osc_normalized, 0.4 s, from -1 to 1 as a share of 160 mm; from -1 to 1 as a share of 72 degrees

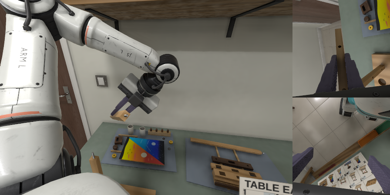R 253 -172 1222, 0 0 -100, 0 100 0, 128. L 255 456 1149, -37 58 -72, 53 -50 -68, 17. Base. Head 55 25. Camera 124 75 1401, 52 74 -42, 82 -57 0

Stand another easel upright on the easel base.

[0.000, 0.003, -0.002, 0.000, 0.000, 0.000, -1.00, -0.008, 0.001, 0.004, 0.000, 0.000, 0.000, 1.00, 0.166, -0.008, -0.062, 0.000, 0.000]
